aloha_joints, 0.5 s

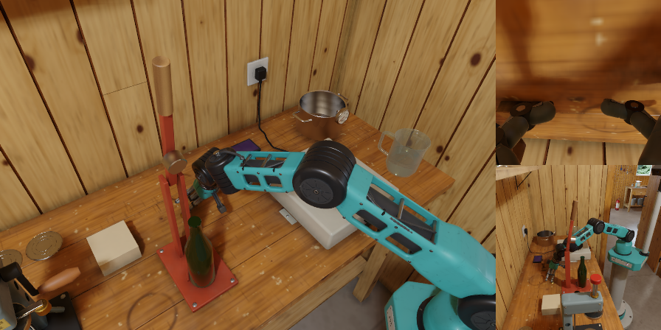R joints 17 61 61 22 37 -77, 659 -295 21, 21 -37 -90, 74 67 -10, 36, tips 0 -26 108, 19 85 109, 0 25 109, -19 86 108. Camera 436 374 818, 11 -71 -69, -99 -16 2
[0.298, 1.061, 1.070, 0.376, 0.645, -1.339, 0.34, 0.000, -0.026, 0.108, 0.019, 0.085, 0.109, 0.000, 0.025, 0.109, -0.019, 0.086, 0.108]

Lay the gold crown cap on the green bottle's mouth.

[0.327, 1.016, 1.179, 0.348, 0.581, -1.333, 0.35, 0.000, -0.027, 0.108, 0.019, 0.088, 0.107, 0.000, 0.025, 0.110, -0.019, 0.086, 0.108]
